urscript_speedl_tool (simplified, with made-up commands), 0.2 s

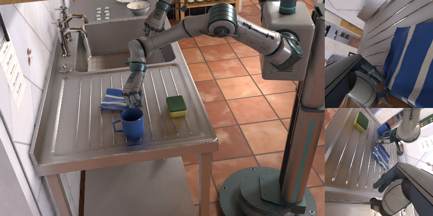R -76 692 1471, -28 94 18, -36 7 -93, 20, tips 15 30 122, 24 65 123, 6 65 123, -9 31 78, -18 32 70. L -142 806 1129, 27 96 -13, 60 -6 80, 19, tips 15 -30 122, 24 -64 123, 7 -64 123, -9 -31 78, -19 -33 70. Camera 1720, -3 59 81, 100 5 0

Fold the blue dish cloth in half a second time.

right: speedl(in_tool([0.000, 0.000, 0.000, 0.00, 0.00, 0.00]), a=5)
right: rq_move(200)
right: set_thumb([0.000, 0.000, 0.000])
right: set_index([0.000, 0.000, 0.000])
right: set_middle([0.000, 0.000, 0.000])
right: set_ring([0.000, 0.000, 0.000])
right: set_little([0.000, 0.000, 0.000])
left: speedl(in_tool([-0.011, 0.009, 0.004, -0.23, 0.05, -0.57]), a=5)
left: rq_move(255)
left: set_thumb([0.007, -0.085, -0.033])
left: set_index([-0.009, 0.049, -0.014])
left: set_middle([-0.005, 0.044, -0.018])
left: set_ring([0.002, 0.008, -0.014])
left: set_little([0.005, 0.007, -0.018])
